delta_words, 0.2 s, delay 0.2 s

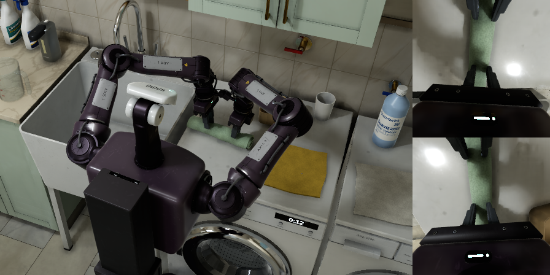R 129 1305 1343, -12 99 6, 46 0 89, 24. L 30 1304 1391, 12 99 -6, -45 0 -89, 24. Base. Camera 1361, 1 70 71, 100 -1 0

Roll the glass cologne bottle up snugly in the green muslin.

R right 13 down 2 away 25 tipaway 0 L right 12 away 23 close 1 B500500500
